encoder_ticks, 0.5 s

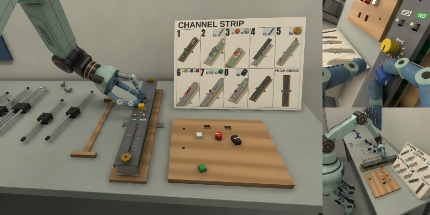R joints -31 53 87 -58 82 -29, 485 72 64, 10 -88 -47, -5 47 -88, 25, tips 0 -23 147, 17 10 148, -17 9 147. Torso joints 280. Base. Camera -8 -226 404, 76 34 -56, 38 -92 -5
1700,2652,3033,1391,2977,1713,25,0,-23,147,17,10,148,-17,9,147,280,0,0,2048

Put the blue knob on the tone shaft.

1700,2652,3032,1391,2977,1712,7,0,-22,146,11,7,146,-10,7,146,280,0,0,2048
